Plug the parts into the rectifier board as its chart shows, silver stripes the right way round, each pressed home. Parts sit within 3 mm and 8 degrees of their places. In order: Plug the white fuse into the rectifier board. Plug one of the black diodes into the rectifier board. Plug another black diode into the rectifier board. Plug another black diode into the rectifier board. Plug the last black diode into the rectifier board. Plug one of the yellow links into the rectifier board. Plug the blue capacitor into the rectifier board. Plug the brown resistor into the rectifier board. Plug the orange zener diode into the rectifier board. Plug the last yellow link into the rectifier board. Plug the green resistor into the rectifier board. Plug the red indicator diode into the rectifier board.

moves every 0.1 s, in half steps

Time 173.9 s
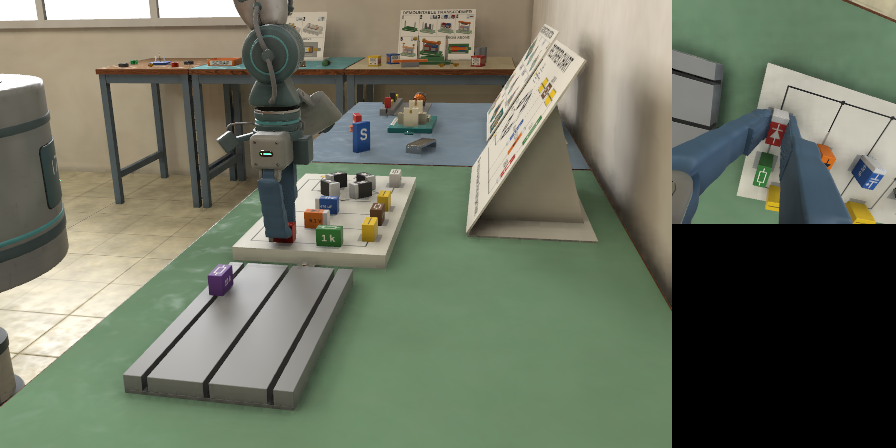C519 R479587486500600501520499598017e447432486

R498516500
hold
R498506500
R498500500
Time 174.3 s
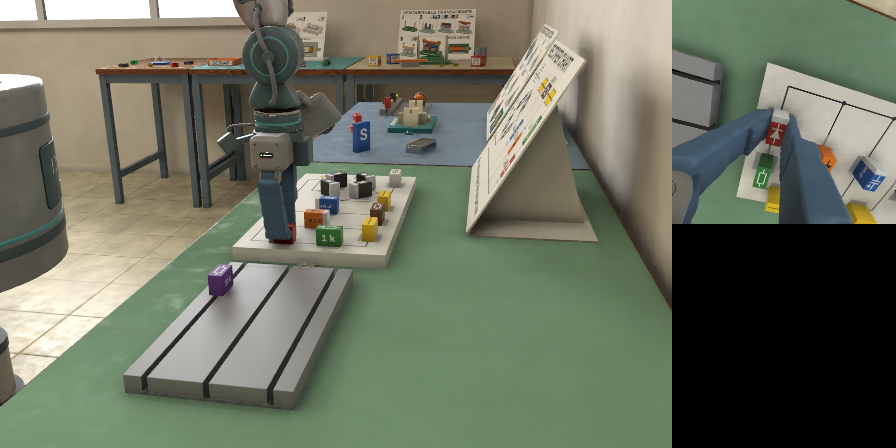C519 R479587486500600501520499598017e447433486

R498498500
R498496500
R498494500
hold
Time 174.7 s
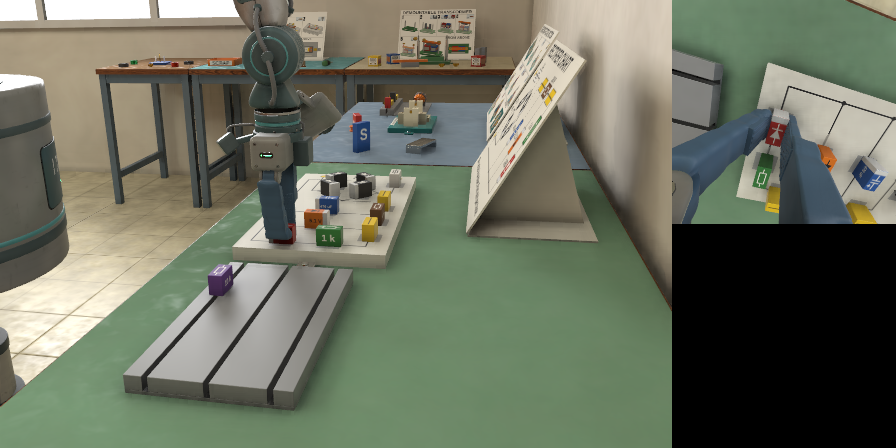C519 R479587486500600501520499598017e447432486

hold
R498494500498500500515
R498494500498500500509
hold
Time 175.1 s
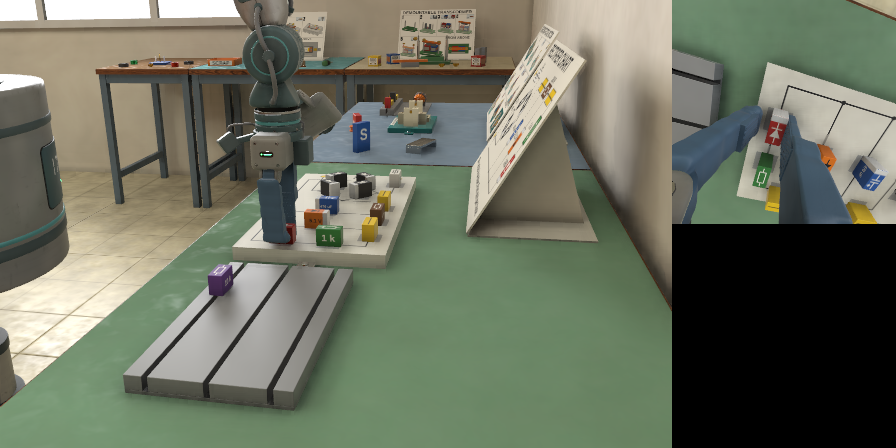C519 R479586486500600501520499598032e446432486

hold
hold
hold
R498496502
R497494504
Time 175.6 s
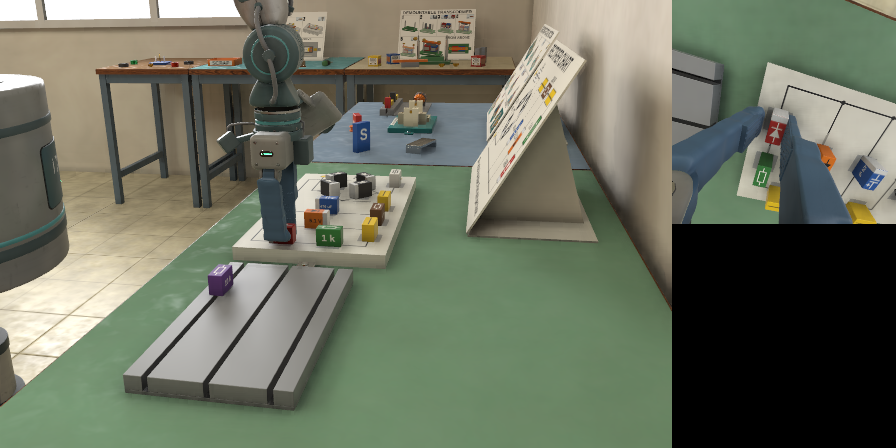C519 R479586486500600501520499598026e446432486

R497488506
R497476504
R496464501
R494456501
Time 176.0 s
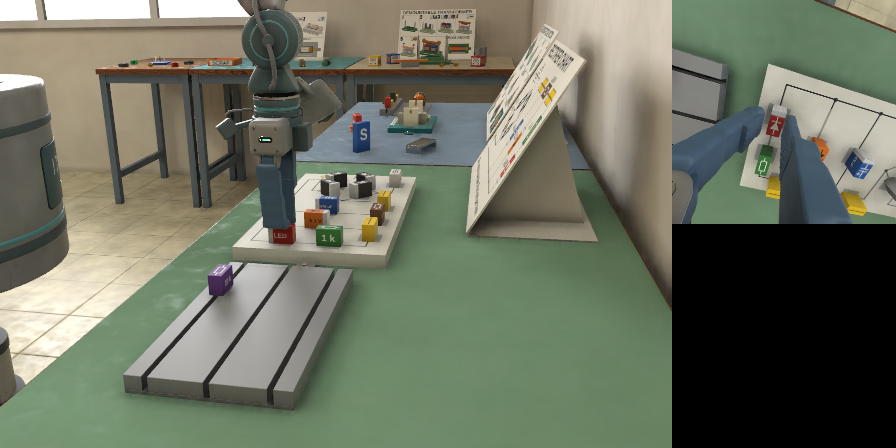C519 R479581486501600501520499598026e444428486

R496450501500500500534
R497446504
R489438504
R477428506
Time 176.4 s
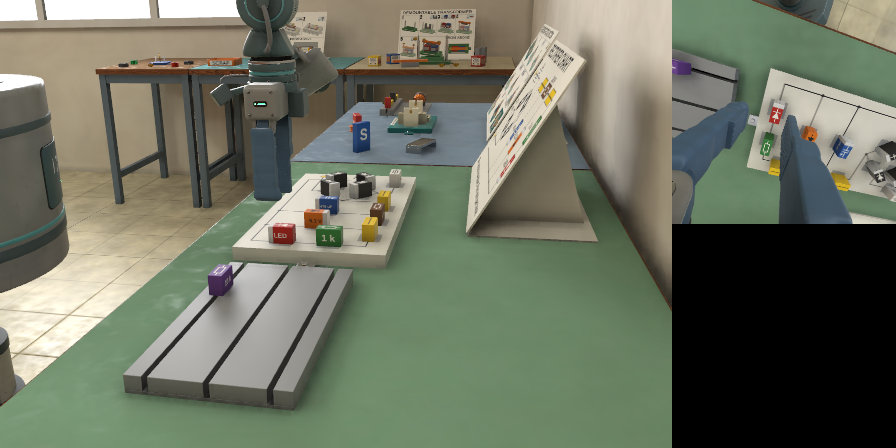C519 R477568487501600501520499598057e437419487

R460424507
R446428508
R443440510
R450454509
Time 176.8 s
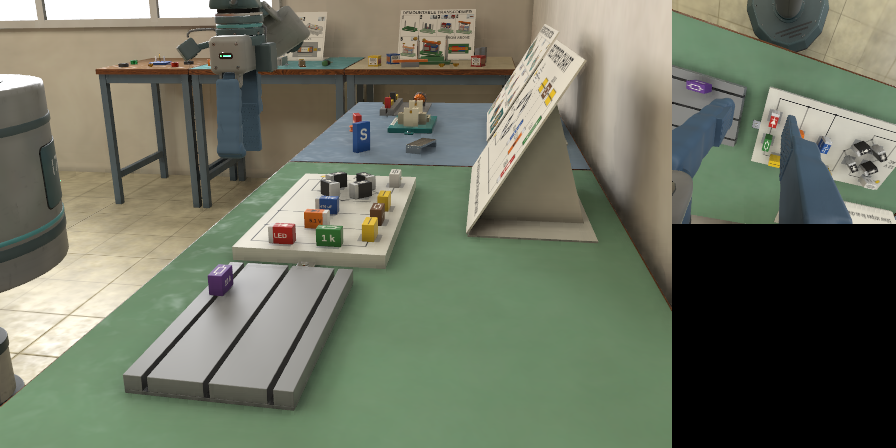C519 R467554488501600501520499598060e423406488

R460468509
R472478507
R483486505
hold
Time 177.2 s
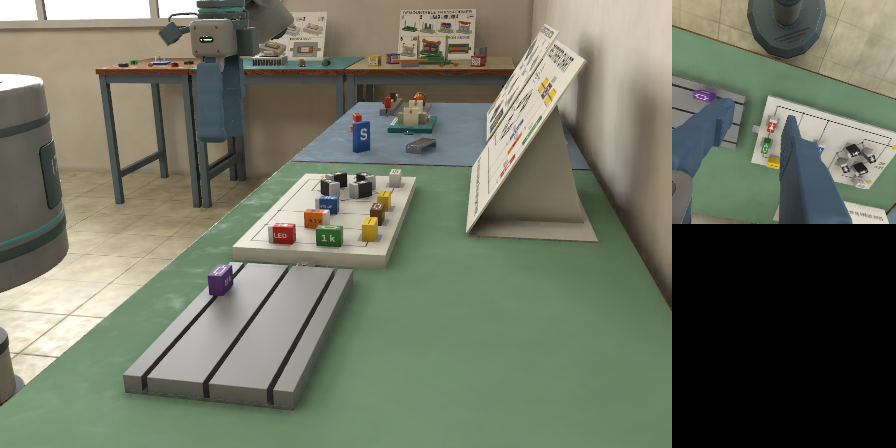C519 R462550490501600501520499598060e416401489

hold
hold
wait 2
R496498499
hold
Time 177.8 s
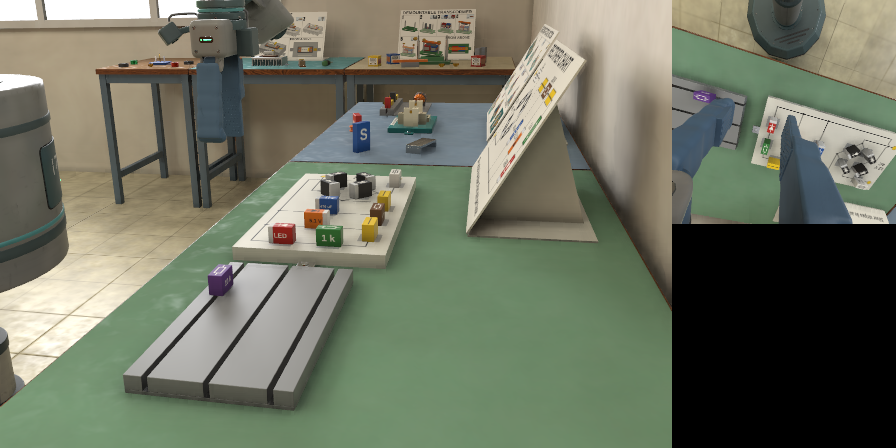C519 R462550490500600501520499598060e416401489

hold
hold
hold
hold
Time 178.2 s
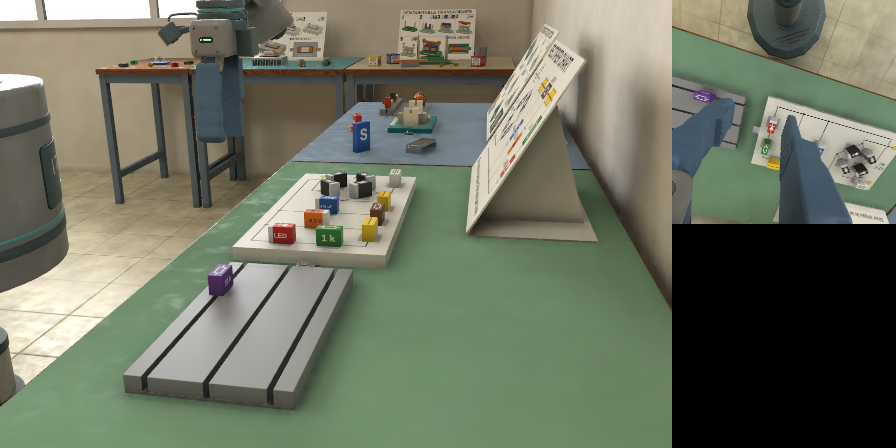C519 R462550489500600501520499598060e416401489

hold
hold
hold
hold
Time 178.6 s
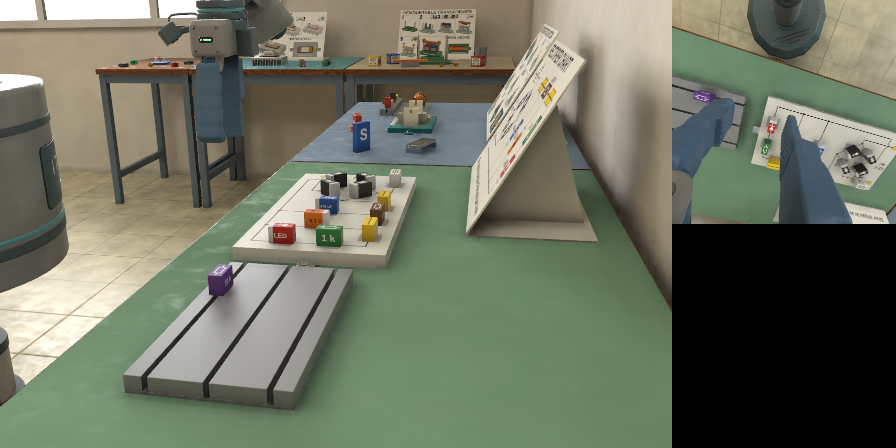C519 R462550489500600501520499598060e416401489

done
